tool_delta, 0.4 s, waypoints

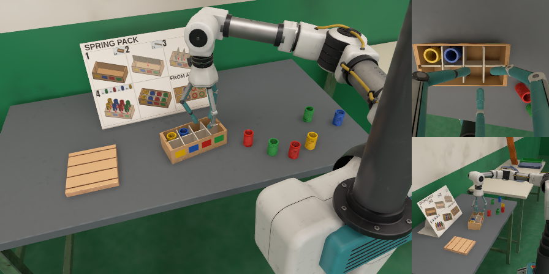R -24 614 762, 0 100 1, 100 0 -5, 42, tips 0 -27 200, 24 14 199, -24 13 200. Base. Camera 713, -2 67 74, 100 3 0

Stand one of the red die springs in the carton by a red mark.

R498621509499499500501t500500500i500500500m500500500 B500500500
